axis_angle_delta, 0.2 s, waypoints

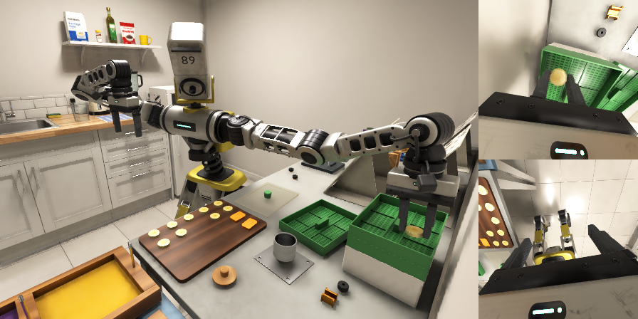R 281 -111 261, 0 0 -100, 0 -100 0, 110. L 228 776 165, 2 10 -100, -19 -98 -10, 32. Base. Camera 809 716 486, -78 -51 -35, -55 84 0

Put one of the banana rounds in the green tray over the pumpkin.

right position: 0.0 0.0 0.0
left position: 0.2 0.5 -0.1; rotation: 0.83 0.52 0.21 0.4; gripper: 2.7
base: 0.0 0.0 0.0
